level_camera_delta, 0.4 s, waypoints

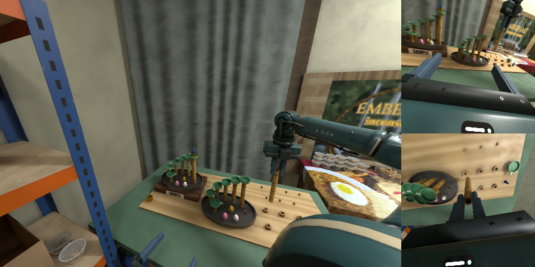R 298 305 451, 1 100 1, 97 -1 -23, 17. L -70 419 251, 54 -7 84, 84 0 -54, 110. Base. Head -38 18. Camera 530, 0 31 95, 100 0 0

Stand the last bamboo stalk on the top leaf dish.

R417504484500473500497 L500500500
